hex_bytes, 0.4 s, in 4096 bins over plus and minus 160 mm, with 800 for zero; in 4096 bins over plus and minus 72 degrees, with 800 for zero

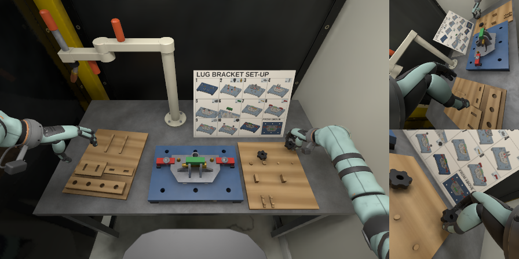R 407 638 427, 0 100 0, -26 0 96, 19, tips 13 17 104, 12 60 105, 5 37 54. L -316 427 265, 1 100 -1, -64 0 -77, 60, tips 13 -3 104, 20 -75 105, 5 -76 105. Base. Head 0 50. Camera 690, 0 78 62, 100 0 0

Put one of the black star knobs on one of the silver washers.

80480479C800800800F2F800800800800800800800800800800800800800800800423800800800800800800800800800800800800800800
